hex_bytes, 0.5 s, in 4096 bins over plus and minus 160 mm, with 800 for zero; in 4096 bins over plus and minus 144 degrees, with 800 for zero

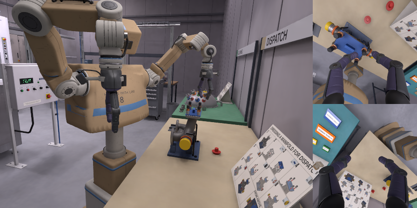R -119 170 508, 1 100 0, -38 0 92, 70, tips 0 -43 145, 0 43 146. L 270 172 1019, 0 100 0, 38 0 -92, 34, tips 0 26 146, 0 -25 147. Base. Camera 523, 1 22 98, 100 -4 0

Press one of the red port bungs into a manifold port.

7F18027FF80080080072280080080080080080080F7FE806800800800BBB8008008008008008007F38007E1
